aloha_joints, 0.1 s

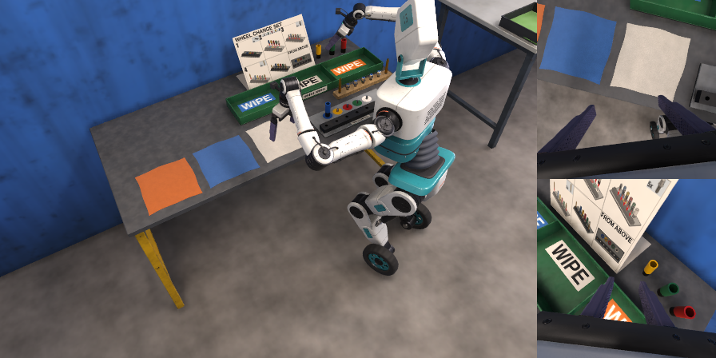R joints 114 50 -108 80 -84 60 14, 663 -304 969, 55 14 -82, 28 -96 2, 52. L joints 120 76 -88 105 -80 108 -149, 414 410 1019, 21 0 -98, 0 -100 0, 128. Torso joints 255. Base. Camera -493 1416 2264, 47 -46 -76, -76 -64 -8
[2.099, 1.329, -1.540, 1.834, -1.401, 1.879, -2.608, 1.00, 1.988, 0.866, -1.888, 1.394, -1.465, 1.042, 0.236, 0.40, 0.255, 0.000, 0.000, 0.000]

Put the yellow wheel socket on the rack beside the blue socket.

[2.099, 1.329, -1.540, 1.833, -1.401, 1.879, -2.609, 1.00, 1.958, 0.842, -1.919, 1.371, -1.577, 0.957, 0.405, 0.40, 0.255, 0.000, 0.000, 0.000]
